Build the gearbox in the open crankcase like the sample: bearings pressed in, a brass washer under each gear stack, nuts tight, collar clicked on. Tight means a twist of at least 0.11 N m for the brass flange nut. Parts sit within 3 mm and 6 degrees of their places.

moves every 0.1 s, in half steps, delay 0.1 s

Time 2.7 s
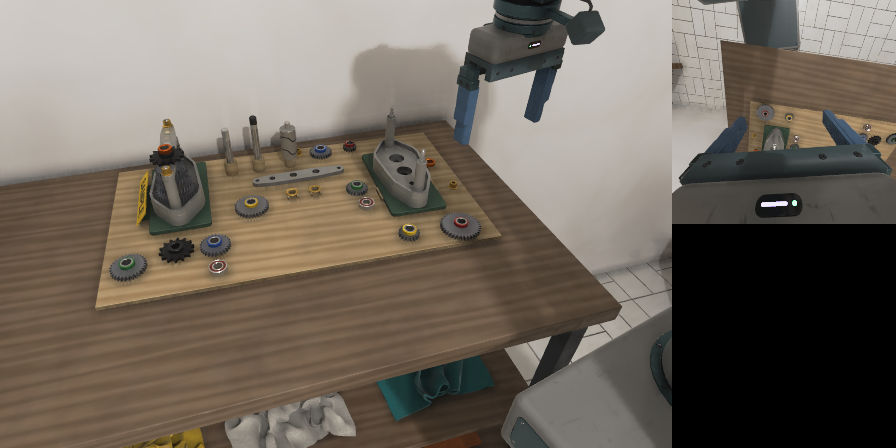C540 R553581390500600500412500452110e606489328

hold
B495500500
B483500500
B470500500
B466500500
B475500500
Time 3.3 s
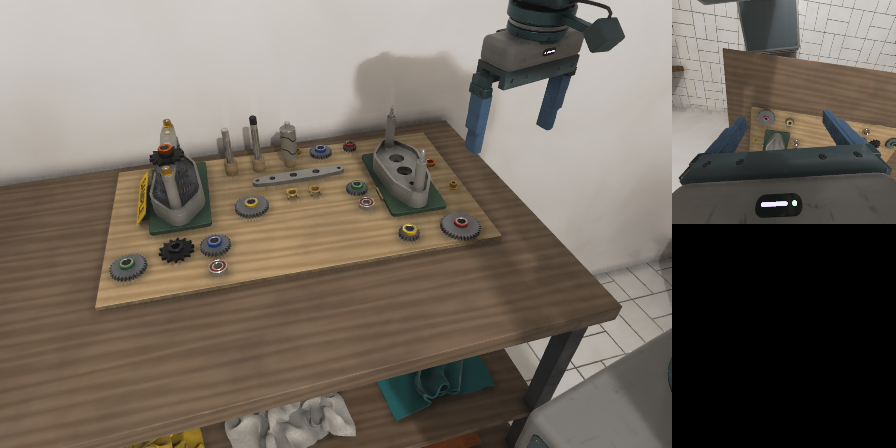C540 R558581381500600501412500452110e611489320

B490500501
B500500506
B502500514
B500500524
B500500532
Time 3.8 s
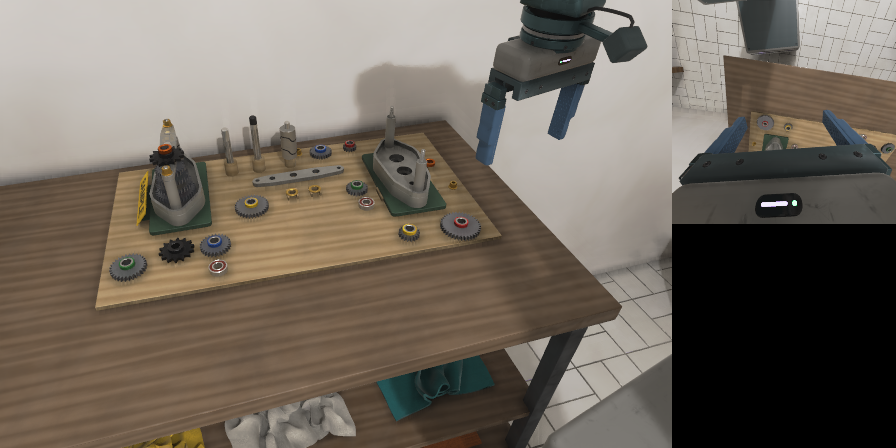C540 R557581377500600500414500450110e612489317

B500500540
R498500500 B500500547
B500500554
B500500560
B500500566
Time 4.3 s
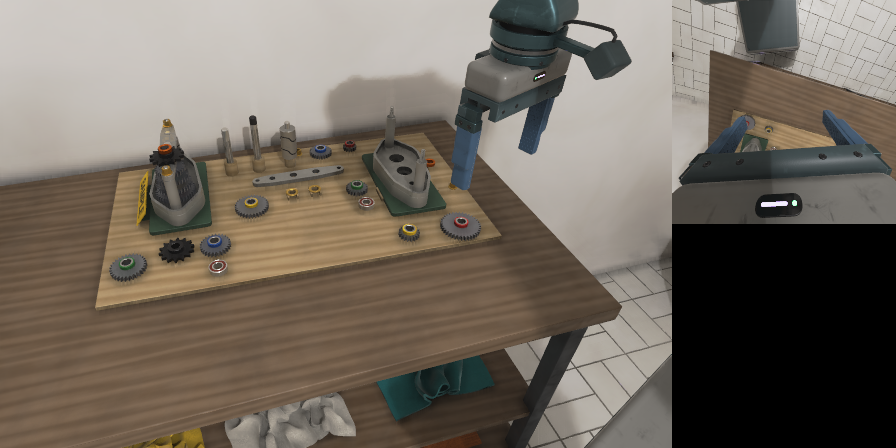C540 R544581365500600500423500436110e609489315

B500500571
R500500498 B500500576
B500500580
B500500584
B500500587
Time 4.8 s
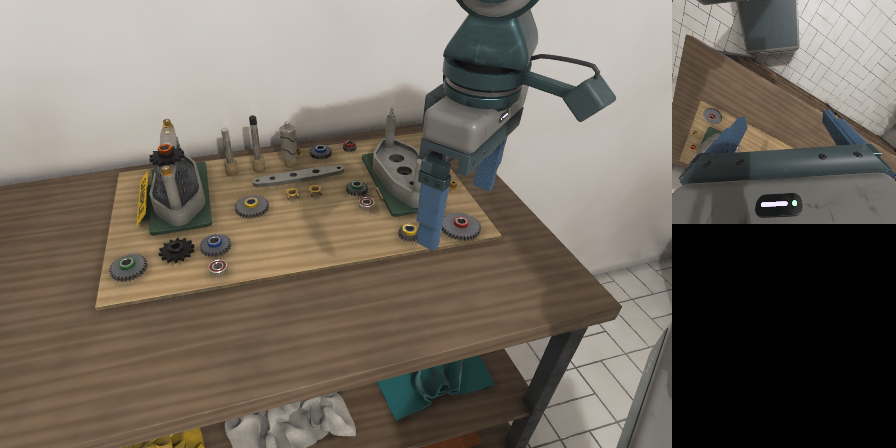C540 R531581344500600500441500419110e606489311

B500500590
B500500591
B500500591
B500500590
B500500589
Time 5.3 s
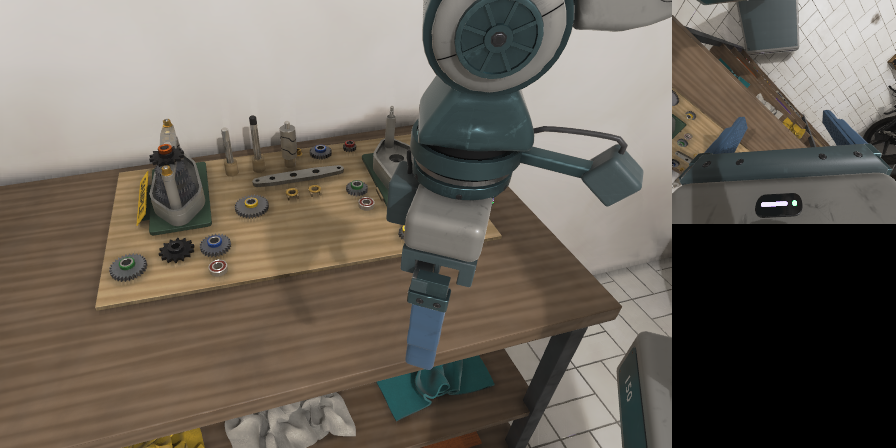C540 R522581310500600500472500404110e603489304

B500500587
B500500585
B500500581
B500500577
B500500571
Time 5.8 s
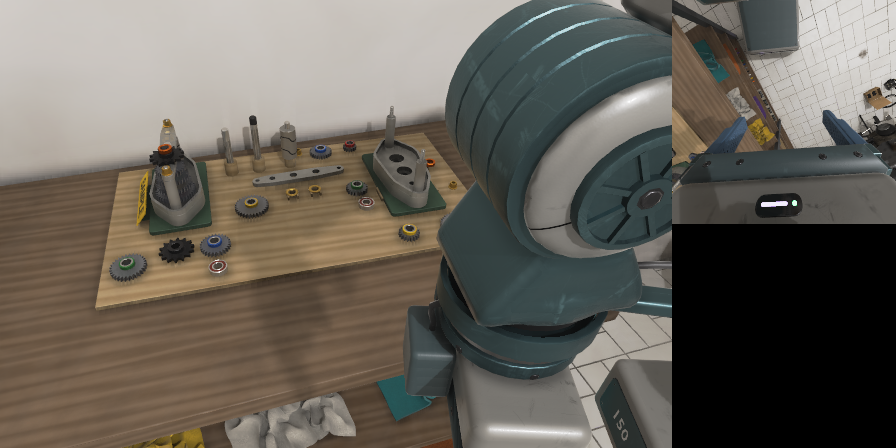C540 R523581280499600500500500400110e602489298

B500500566
B500500559
B500500553
B500500545
R500500502 B500500538
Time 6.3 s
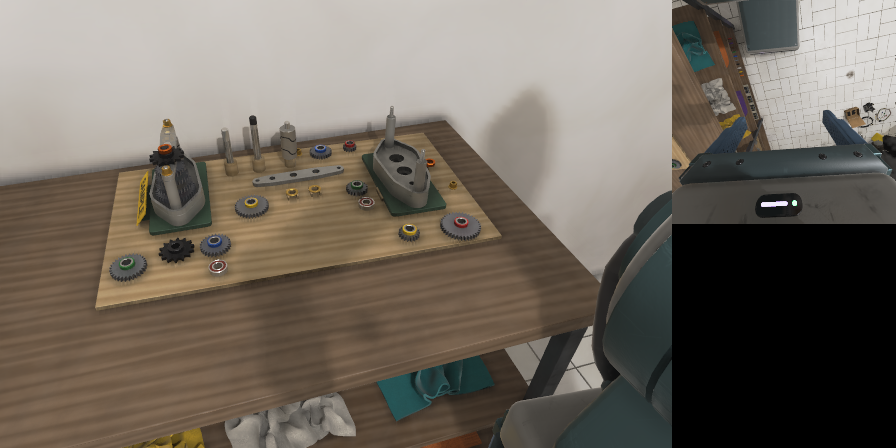C540 R529581259499600500521500402110e603489293

B500500530
B500500523
B500500514
R498500502 B501500506
B509500501
